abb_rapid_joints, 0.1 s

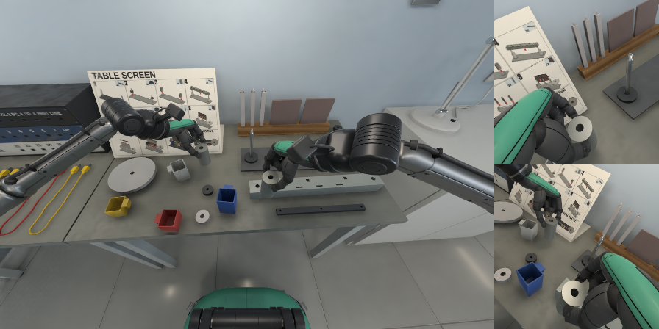R joints 59 60 -52 140 58 -68 59, 405 -58 154, -11 32 -94, 94 34 1, 20, tips 15 22 124, 16 69 125, 6 45 63, -10 43 56, -22 42 51. L joints 54 55 -43 113 60 -62 43, 546 146 116, -5 -34 -94, -99 17 -1, 20, tips 15 -22 124, 16 -69 125, 6 -45 63, -10 -43 56, -22 -42 51. Torso joints 181. Base. Head 0 38. Camera 174 0 481, 64 0 -76, 0 -100 0
T_ROB_R: MoveAbsJ [59.2,59.6,-51.5,139.8,57.5,-68.3,59.0], vmax, fine, tool0;
T_ROB_R: g_MoveTo 20.1;
T_ROB_R: Set_thumb [15.1,21.7,124.1];
T_ROB_R: Set_index [15.6,68.7,125.1];
T_ROB_R: Set_middle [6.4,45.0,62.8];
T_ROB_R: Set_ring [-10.4,43.3,55.6];
T_ROB_R: Set_little [-21.9,41.8,50.5];
T_ROB_L: MoveAbsJ [53.5,55.2,-43.3,113.3,59.7,-62.1,42.8], vmax, fine, tool0;
T_ROB_L: g_MoveTo 19.8;
T_ROB_L: Set_thumb [15.3,-22.1,124.4];
T_ROB_L: Set_index [15.5,-69.0,125.4];
T_ROB_L: Set_middle [6.3,-44.7,63.1];
T_ROB_L: Set_ring [-9.9,-43.1,55.7];
T_ROB_L: Set_little [-21.8,-41.9,50.8];
Set_torso [181.1];
Set_base [0.0,0.0,0.0];
Set_head [-0.1,38.0];

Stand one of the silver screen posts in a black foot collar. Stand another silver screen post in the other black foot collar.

T_ROB_R: MoveAbsJ [61.7,63.3,-46.7,138.1,66.9,-68.4,54.4], vmax, fine, tool0;
T_ROB_R: g_MoveTo 5.1;
T_ROB_R: Set_thumb [16.0,33.2,121.5];
T_ROB_R: Set_index [16.7,56.3,122.2];
T_ROB_R: Set_middle [6.4,45.0,62.7];
T_ROB_R: Set_ring [-10.6,43.6,55.4];
T_ROB_R: Set_little [-21.5,41.8,50.5];
T_ROB_L: MoveAbsJ [56.1,54.6,-42.4,114.2,60.6,-66.1,44.8], vmax, fine, tool0;
T_ROB_L: g_MoveTo 4.5;
T_ROB_L: Set_thumb [16.2,-33.8,122.2];
T_ROB_L: Set_index [16.6,-56.4,122.5];
T_ROB_L: Set_ring [-10.0,-43.6,55.4];
T_ROB_L: Set_little [-21.4,-41.9,50.8];
